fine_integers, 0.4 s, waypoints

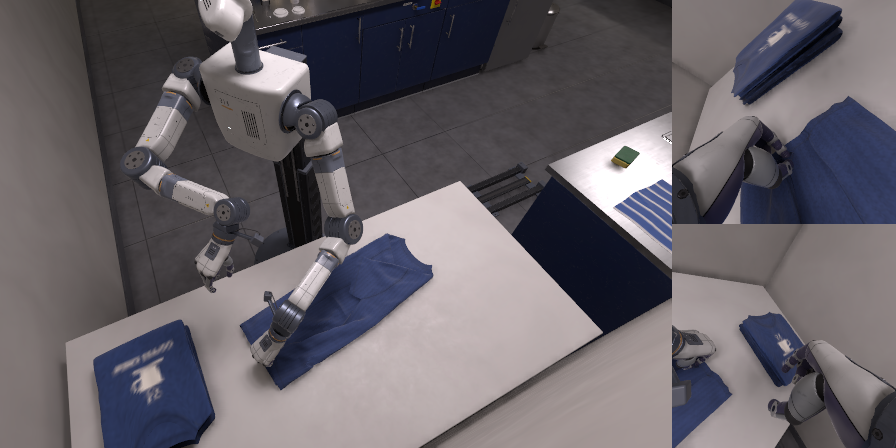R 526 161 257, 8 -1 -100, 99 -12 9, 29, tips 15 16 124, 15 77 126, 7 43 74, -10 41 66, -21 39 60. L 589 321 21, -6 3 -100, -89 46 7, 0, tips 15 -40 123, 16 -54 124, 7 -45 63, -10 -42 56, -22 -42 51. Base. Camera 790 669 1183, -52 -27 -81, -47 88 0
52627,16132,25691,23024,20401,867,2880,1462,1646,12425,1513,7733,12561,661,4320,7437,-988,4052,6555,-2141,3873,5998,58870,32074,2062,16166,-26505,-872,0,1548,-3978,12271,1646,-5424,12395,666,-4472,6296,-995,-4203,5608,-2181,-4168,5106,0,0,0

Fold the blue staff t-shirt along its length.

52629,16131,25690,23022,20398,872,2900,1473,1695,12425,1515,7751,12562,658,4360,7370,-989,4054,6570,-2117,3874,6001,59030,31984,2957,16166,-26506,-871,0,1663,-4908,11949,1840,-4455,12011,662,-4481,6297,-1025,-4324,5567,-2145,-4168,5093,0,0,1
